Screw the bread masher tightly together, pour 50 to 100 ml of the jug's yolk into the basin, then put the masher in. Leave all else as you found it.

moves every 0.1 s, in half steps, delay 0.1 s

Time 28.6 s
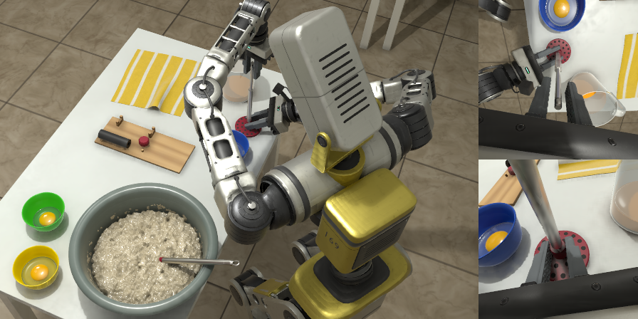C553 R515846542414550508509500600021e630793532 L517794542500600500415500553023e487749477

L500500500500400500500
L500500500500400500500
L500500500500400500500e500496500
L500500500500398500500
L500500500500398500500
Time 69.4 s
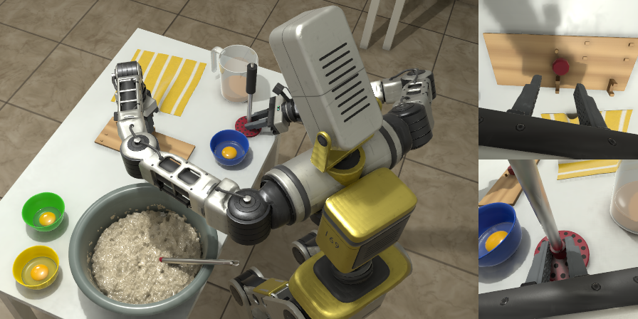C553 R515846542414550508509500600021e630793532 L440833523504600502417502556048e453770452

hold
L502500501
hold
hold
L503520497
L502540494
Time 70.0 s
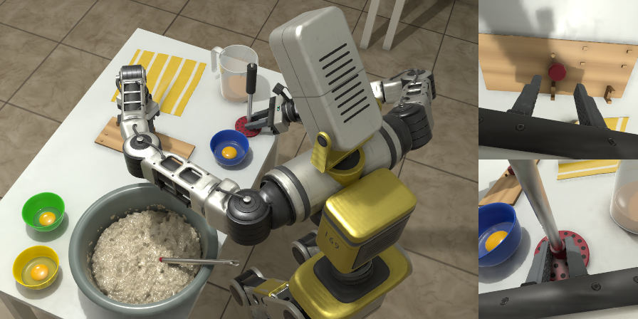C553 R515846542414550508509500600021e630793532 L439835523500600500415500553048e454771453

L502544494
L501538498
L500534500
L500528500
L500518500
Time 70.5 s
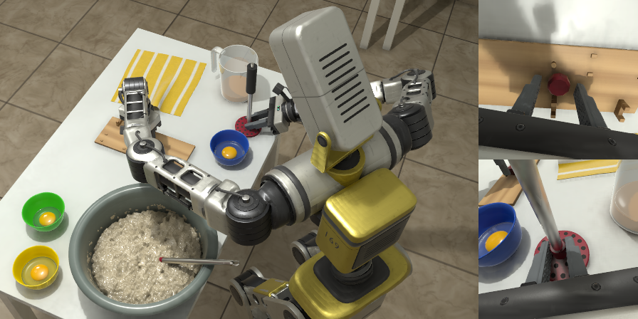C553 R515846542414550508509500600021e630793532 L440845523500600500415500553048e455776453

L500506500
hold
L500498500499500502460
L500500500499500502460
L500500500500500500460
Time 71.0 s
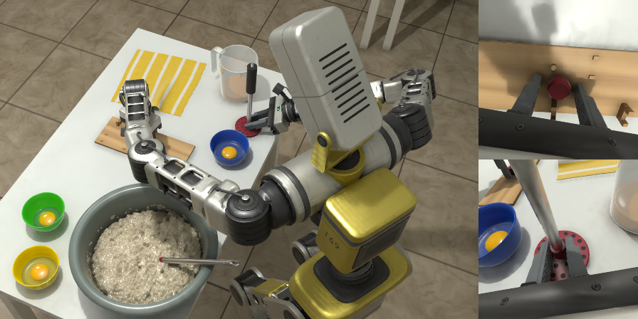C553 R515846542414550508509500600021e630793532 L440848522500600500415500553034e456777454

L500500500500500500490
L500500500500500500490
L500500500500500500490
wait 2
L500472500
L502442501500498500500
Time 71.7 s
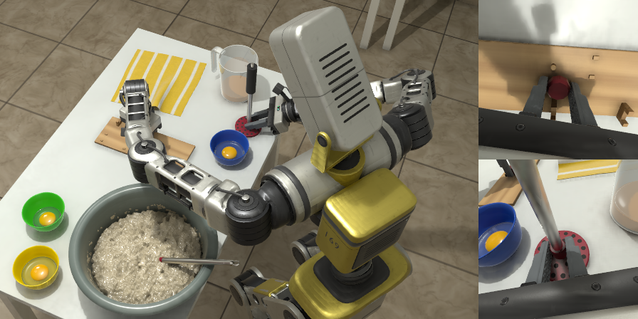C553 R515846542414550508509500600021e630793532 L440847522500600500415500553031e456777454

L504428501500490500500
L511430502500480500500
L520436504500472500500e491462495
L526442507498466499500
L535442509498462499500
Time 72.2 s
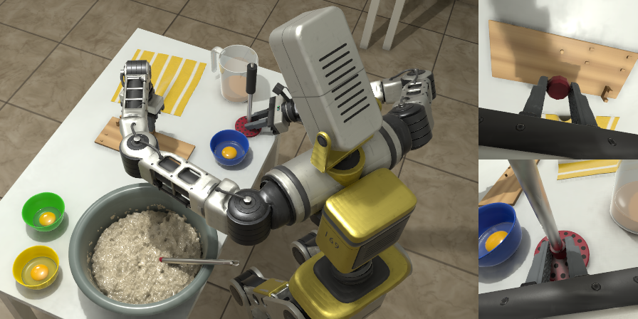C553 R515846542414550508509500600021e630793532 L443829523499600500408499538031e453768452

L543442511500462500500
L551440515500464500500
L556440514500464500500
L564438515500462500500
L569438518498462499500
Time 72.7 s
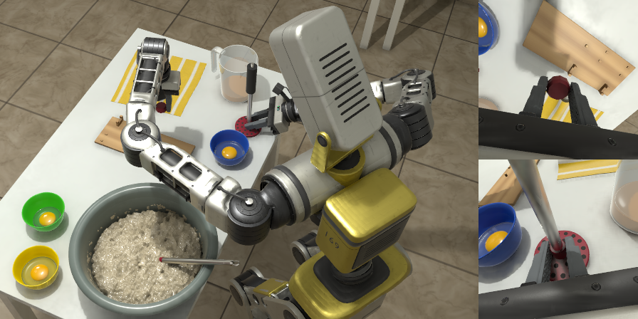C553 R515846542414550508509500600021e630793532 L455814526499600500400499507031e454761454

L572438520498462499500
L577440521500462500500e529464525
L581440520500462500500
L582440521500462500500
L584444522500462500500
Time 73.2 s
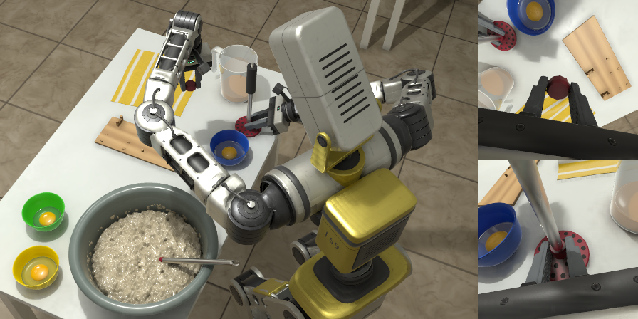C553 R515846542414550508509500600021e630793532 L477796532500600500405499468031e461752461

L584446522501464498500
L582450521501464498500
L580452521500462500500
L575458520500462500500
L571464519500462500500
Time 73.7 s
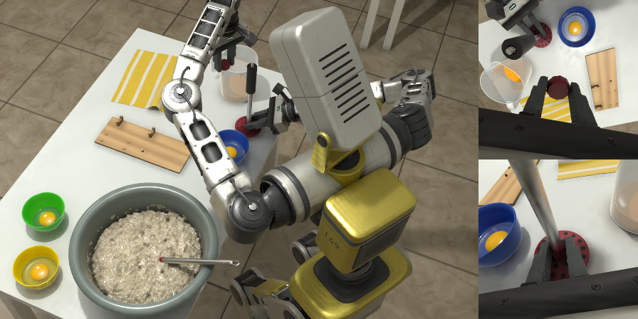C553 R515846542414550508509500600021e630793532 L500781538500600500423500437031e476745471

L564472518500462500500e558476518
L556478514500464500500
L543488511500464500500
L532500509501464498500
L517518504501472498500
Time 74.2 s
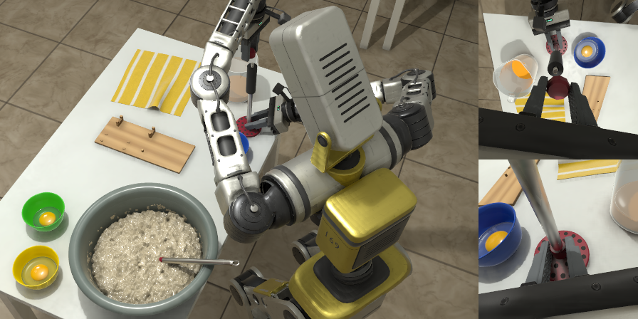C553 R515846542414550508509500600021e630793532 L514776541500600500447500415031e491740476

L507530501500484500500
L500522500
L500508500500498500500
hold
hold
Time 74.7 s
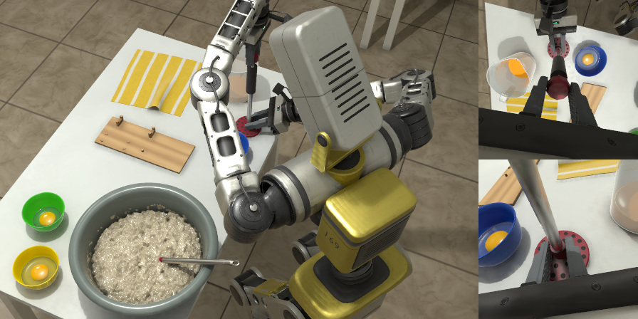C553 R515846542414550508509500600021e630793532 L517780542500600500460500408031e491742477

L500506500
L498510499
L498510499
L499508502
L499508502
L500508500
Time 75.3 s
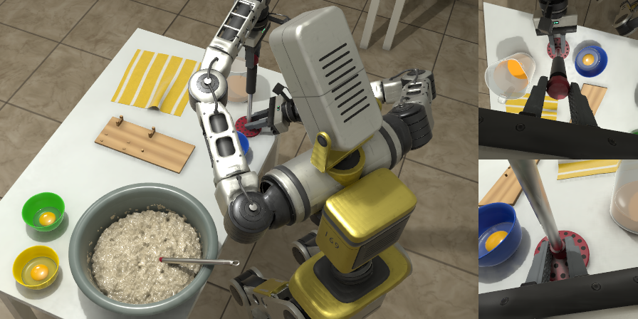C553 R515846542414550508509500600021e630793532 L517782542500600500460500409031e490743477

L500508500
L500508500
hold
hold
L500500500500544500500
